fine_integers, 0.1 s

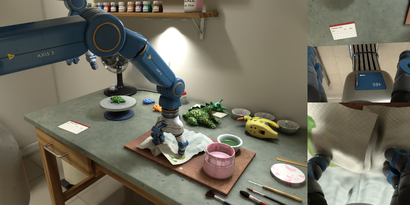R 584 -319 34, 0 1 -100, 9 100 1, 78, tips 0 -53 116, 15 46 117, -15 49 117. L 513 50 298, 0 0 -100, 0 -100 0, 115, tips 0 72 116, 15 -71 117, -15 -71 117. Camera -23 -741 491, 72 59 -37, 63 -78 -1
58356,-31949,3399,1376,31346,102,7840,0,-5343,11583,1531,4570,11714,-1506,4944,11708,51342,5028,29814,-31415,7,0,11460,0,7198,11557,1522,-7067,11728,-1519,-7067,11728

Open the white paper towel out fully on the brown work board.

58316,-31600,2950,1369,31374,111,9301,0,-5692,11578,1534,5970,11661,-1506,5773,11651,51419,5034,29781,-31416,6,4,11460,0,7198,11557,1522,-7067,11728,-1518,-7067,11728
